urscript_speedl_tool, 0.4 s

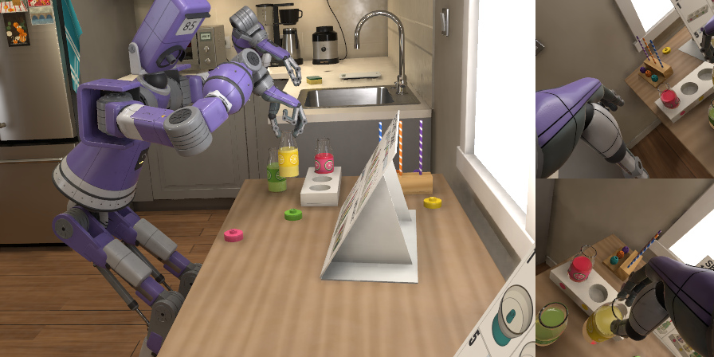R 32 357 1650, 0 100 0, 100 0 7, 31, tips 16 22 124, 24 68 126, 6 68 125, -10 43 56. L 17 253 1914, 0 100 0, -96 0 28, 96, tips 15 12 123, 21 -106 124, 4 -106 125, -13 -107 122. Base. Camera 548, -2 28 96, 100 6 0

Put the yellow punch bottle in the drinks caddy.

speedl(in_tool([0.028, 0.107, 0.001, 0.00, 0.00, 0.00]), a=5) # right
rq_move(212) # right
set_thumb([0.000, 0.000, 0.000]) # right
set_index([0.000, 0.000, 0.000]) # right
set_middle([0.000, 0.000, 0.000]) # right
set_ring([0.000, 0.000, 0.000]) # right
speedl(in_tool([0.000, 0.000, 0.000, 0.00, 0.00, 0.00]), a=5) # left
rq_move(0) # left
set_thumb([0.000, 0.000, 0.000]) # left
set_index([0.000, 0.000, 0.000]) # left
set_middle([0.000, 0.000, 0.000]) # left
set_ring([0.000, 0.000, 0.000]) # left
set_base([0.000, 0.000, 0.000])
